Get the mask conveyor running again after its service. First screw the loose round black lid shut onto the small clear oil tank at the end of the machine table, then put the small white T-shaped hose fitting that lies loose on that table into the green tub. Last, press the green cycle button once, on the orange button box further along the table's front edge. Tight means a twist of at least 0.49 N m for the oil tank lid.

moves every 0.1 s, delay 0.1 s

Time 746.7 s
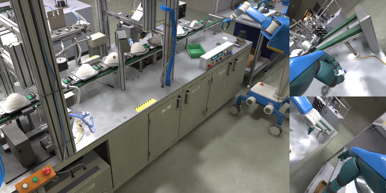C536 R825737977500600500430500571096t515488623i521606624m504606625e925703953 L727789967500600500598500480013t515468623i521437625m504442624e741705886

L461488458500508500500e473483457
L460495457499508500500e474488456
L459498456499508499500e475494455
L459499456499508499500e478496454
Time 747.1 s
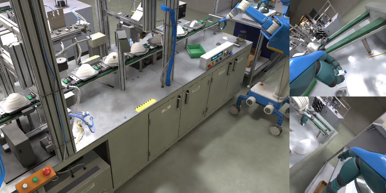C536 R825737977500600500430500571096t515488623i521606624m504606625e925703953 L711783952500600500595500469013t515468623i521438625m504443624e730697868

L459498457500508500500e481498454
L459497458500508500500e483500455
L460497458500508500500e486502455
L460496457500509500500e488503454
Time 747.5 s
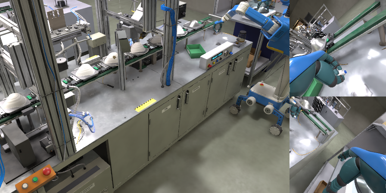C536 R825737977500600500430500571096t515488623i521606624m504606625e925703953 L695783935500600499591500458013t515468623i521438625m504443624e722696849

L461496457500509500500e491505456
L460497457500508500500e494506458
L460499458500508500500e494513459
L459498459500508500500e494517461
